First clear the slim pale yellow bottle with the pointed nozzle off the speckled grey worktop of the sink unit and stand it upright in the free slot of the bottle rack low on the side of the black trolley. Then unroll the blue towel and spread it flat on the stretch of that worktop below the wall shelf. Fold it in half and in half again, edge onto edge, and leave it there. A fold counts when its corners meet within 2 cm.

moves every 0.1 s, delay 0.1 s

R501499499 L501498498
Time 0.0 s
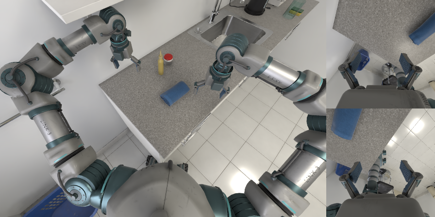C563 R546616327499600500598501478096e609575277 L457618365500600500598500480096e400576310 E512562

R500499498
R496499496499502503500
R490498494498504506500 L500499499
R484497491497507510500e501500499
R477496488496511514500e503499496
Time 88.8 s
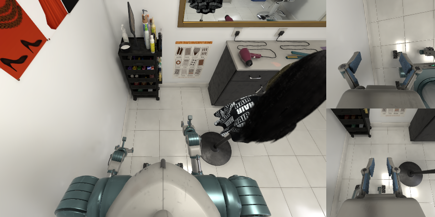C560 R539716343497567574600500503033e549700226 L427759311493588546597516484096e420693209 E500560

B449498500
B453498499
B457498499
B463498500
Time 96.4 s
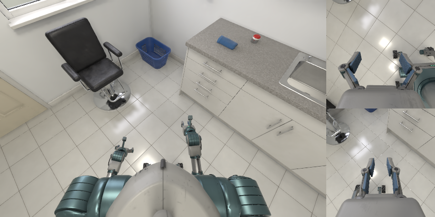C560 R540716343497567574600500503033e551700226 L428759310493588546597516484096e421693208 E500560

B566532431
B565532432
B564531434
B563530435
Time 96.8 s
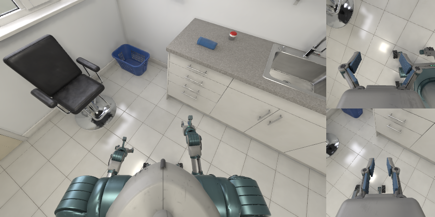C560 R540716343497567574600500503033e551700225 L428759310493588546597516484096e421693208 E500560

B560529437
B558529439
B555527442
B552526445
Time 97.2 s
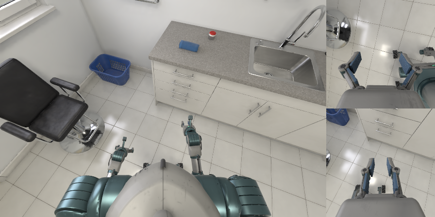C560 R540716343497567574600500503033e551700225 L428759310493588546597516484096e421693208 E500560

B549524449
B546523452
B542521456
B537520460
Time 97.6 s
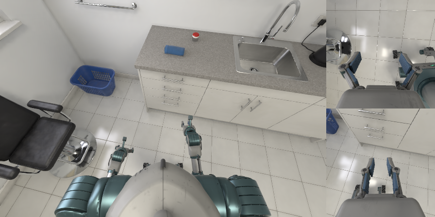C560 R540716343497567574600500503033e551700225 L428759310493588546597516484096e421693208 E500560

B533518465
B529516469
B524513474
B520510479
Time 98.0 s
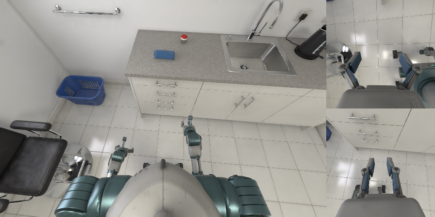C560 R540716343497567574600500503033e551700225 L428759310493588546597516484096e421693208 E500560

B516508484
B511506489
B505503494
hold
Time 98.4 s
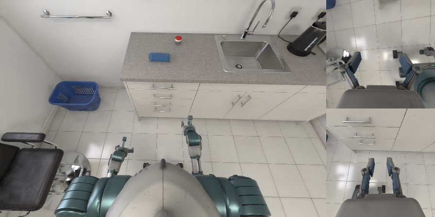C560 R540716342497567574600500503033e550700225 L428759310493588546597516484096e420693208 E500560

hold
hold
hold
hold
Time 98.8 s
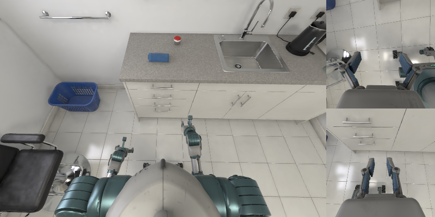C560 R539716343497567574600500503033e550700226 L427759310493588546597516484096e420693208 E500560

hold
hold
hold
E500499
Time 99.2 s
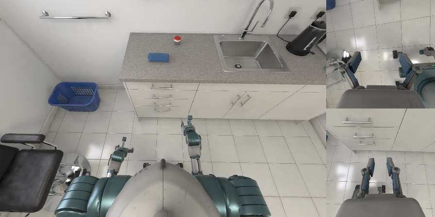C560 R539716343497567574600500503033e549700226 L427759310493588546597516484096e419693208 E500560

E500488
E500470
E500458
E500463
hold
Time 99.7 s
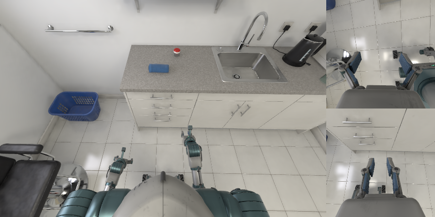C555 R539718341497567574600500503033e549702224 L427761309493588546597516484096e419694207 E500555

hold
hold
hold
hold
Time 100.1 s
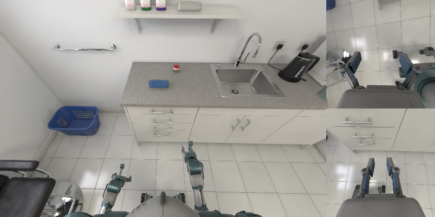C550 R539720340497567574600500503033e549703223 L427762308493588546597516484096e420696206 E500550

hold
R505486503501495500500 L501478509498506501495
R510474507501490501500 L501457518496513503490
R513468508501488501500 L502447522495515503500
R512468508501487501500 L504448522495515503494
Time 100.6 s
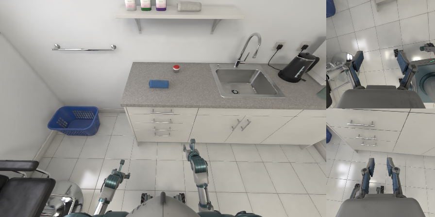C550 R541713342490566574599501512033e555704227 L427751313496590544594518472086e414696210 E500550

R511468506501487501500 L506448522495516503500
R511468505501488501500 L508448522494516503496
R510467504501488501500 L510448522494516503500
R510468504501488501500 L512450522495515503495
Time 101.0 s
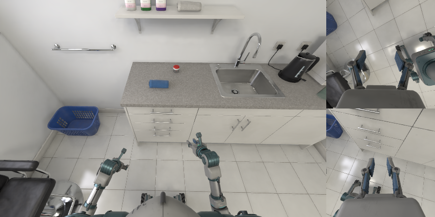C550 R545701345477565573596501529033e569704236 L429732321500593538586519453076e403695226 E500550

R510468503502488501500 L514450522495515503500
R509467502502488501500 L517450521495516502495
R509467501501488501500e521491525 L519451521495516502500e492483563
R508467500501488501500e519490526 L521452521495515503496e485471566
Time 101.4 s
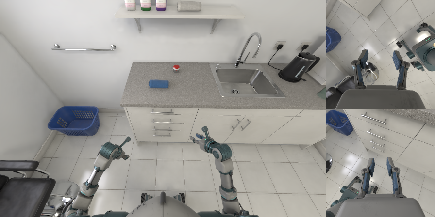C550 R550685346462563568588502547033e581701246 L436709331504595529570518431066e399693250 E500550

R507468499501488501500e519488525 L523454521495515503500e486463566
R507467498501488501500e519487525 L526455520495515503495e492459564
R507467498501488501500e517486526 L528456519494515502500e499457560
R507466497501488501500e516484526 L530458519494515502495e506455556
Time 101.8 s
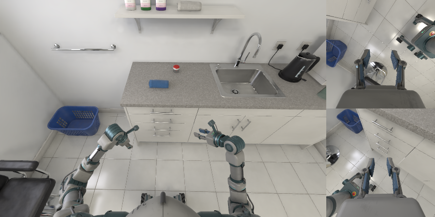C550 R553671346450561561578502562033e590696256 L446690340504598521552516416056e394678277 E500550

R506466496501487501500e515483526 L534459519495516502500e511453553
R505467496501487501500e515482524 L536461517495516502496e516452548
R505466495501488501500e524477520 L539463516495515502500e521451544
R504466494501488501500e528474517 L541465516495515502495e525449539
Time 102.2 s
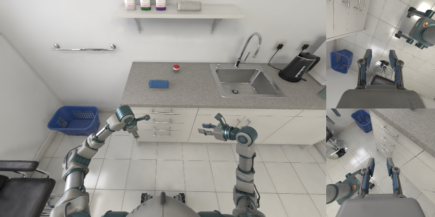C551 R555657344438560551565501576033e596689267 L460674348504599511531510405047e399659300 E500550

R504467493502488501500e529471514 L542467515496515502500e529449535
R504467493502488501500e524473515 L544469514496515502495e533448529
R503466492501488501500e519473516 L545472513495515502500e538448525
R502468493501488501500e519472513 L543475512496514502500e540452519
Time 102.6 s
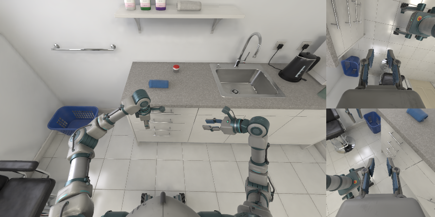C551 R557643342430558541550500586033e608677273 L478660355501600503509503400036e411636315 E500550

R501479495e514481506 L527484507498509501500e526470510
L509493502
hold
L497499499
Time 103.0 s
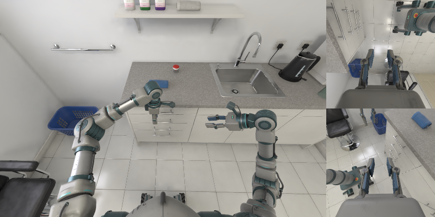C551 R557637340426557535543500590033e613669276 L487655358499600500498500400036e421622320 E500550

hold
hold
hold
R498498498 L499500498
L498500498
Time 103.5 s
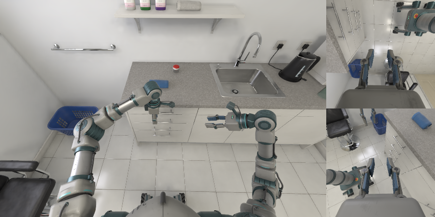C551 R557637340426557535543500590033e613669276 L487655358500600500498500400036e421623320 E500550

hold
hold
L499498499
B502500500
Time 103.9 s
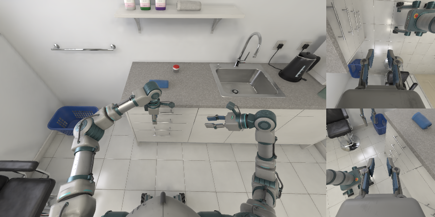C551 R557637340426557535543500590033e613669276 L487655358500600500498500400036e421623320 E500550

B508501500
R499499500 B516503500
B525504499
B534505499
